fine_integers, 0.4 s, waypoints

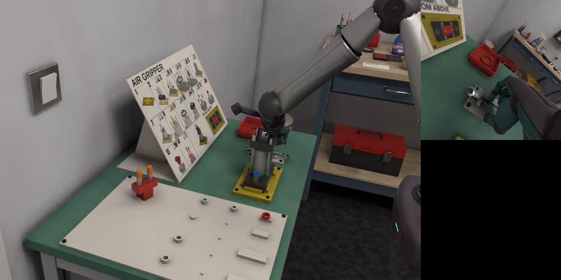R 504 -200 5, 0 -5 -100, 1 -100 5, 1, tips 18 33 107, 19 55 108, 7 44 64, -10 42 58, -22 41 52. Base. Camera 344 881 588, 27 -85 -46, -94 -33 6
50410,-19998,496,30944,129,51,119,1783,3327,10712,1941,5457,10817,675,4435,6413,-963,4178,5795,-2163,4074,5243,0,0,0

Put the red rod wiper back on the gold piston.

50416,-20015,492,30942,125,48,1065,1784,2874,10699,1826,6436,10785,675,4430,7058,-963,4078,6195,-2163,3974,5643,-8,6,3
